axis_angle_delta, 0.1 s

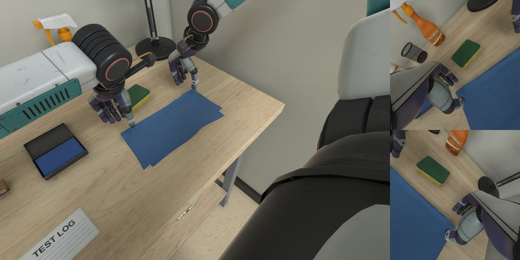R 472 -408 53, -24 -1 -97, 97 8 -24, 48, tips 15 16 122, 21 79 123, 4 79 123, -12 80 119, -27 81 106. L 474 -191 57, -24 0 -97, -97 3 24, 39, tips 15 -21 122, 21 -75 122, 4 -75 123, -13 -75 120, -27 -77 107. Camera 93 -55 456, 44 -45 -78, -72 -69 0

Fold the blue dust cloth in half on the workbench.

right position: -0.1 0.6 1.4; rotation: 0.12 -0.12 0.98 9.0; gripper: 5.7; thumb: 0.0 -0.5 0.0; index: 0.0 0.5 0.0; middle: 0.0 0.5 0.0; ring: 0.0 0.5 0.0; little: 0.0 0.4 -0.1
left position: -0.3 0.9 1.6; rotation: -0.06 -1.00 0.02 1.5; gripper: 4.0; thumb: 0.0 0.0 0.0; index: 0.0 -0.1 0.0; middle: 0.0 0.0 0.0; ring: 0.0 0.0 0.0; little: 0.0 0.0 0.0
